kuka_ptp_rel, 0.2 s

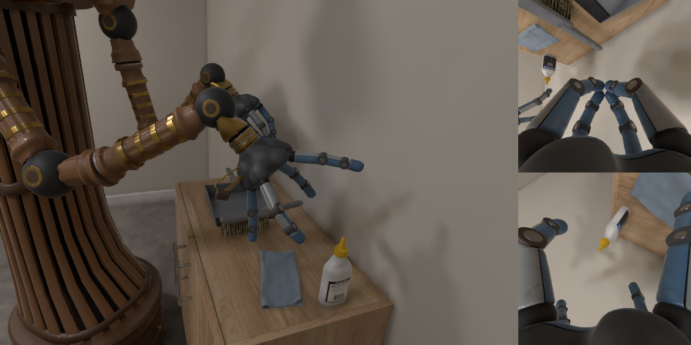R joints 9 37 -28 89 9 -76 -78, 929 -97 225, 70 12 -70, -17 99 0, 171, tips 0 -95 179, 143 0 161, 0 95 179, -145 0 157. L joints 18 9 -20 132 0 -92 -40, 697 237 249, 74 1 -67, -49 70 -53, 9, tips 0 14 179, 14 0 179, 0 -14 179, -14 0 179. Torso joints 408. Camera 1070 -666 552, -37 84 -39, 91 42 5

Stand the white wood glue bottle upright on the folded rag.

R: PTP_REL {A1 -0.29, A2 0.50, A3 0.04, A4 -2.13, A5 0.10, A6 1.62, A7 -0.06}
R: GRIP(157.4)
R: SET_thumb({thumb_x 0.0, thumb_y 2.8, thumb_z 0.1})
R: SET_middle({middle_x 0.0, middle_y -6.7, middle_z -0.1})
L: GRIP(8.4)
